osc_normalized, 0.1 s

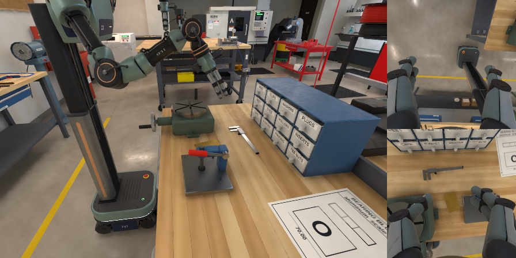R 607 -392 261, 45 -9 -89, -3 -100 8, 74, tips 0 -46 145, 12 45 147, -12 45 146. L 411 362 456, 0 0 -100, 0 -100 0, 126, tips 0 75 145, 12 -74 147, -12 -74 147. Camera 422 -1073 499, 10 85 -51, 99 -12 -1

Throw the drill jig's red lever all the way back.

[0.000, 0.000, 0.000, 0.000, 0.000, 0.000, -0.17, 0.000, 0.000, 0.000, 0.000, 0.000, 0.000, 0.000, 0.000, 0.000, 0.000, 0.000, 0.000, 0.000, 0.000, 0.000, -1.00, 0.000, 0.000, 0.000, 0.000, 0.000, 0.000, 0.000, 0.000, 0.000]
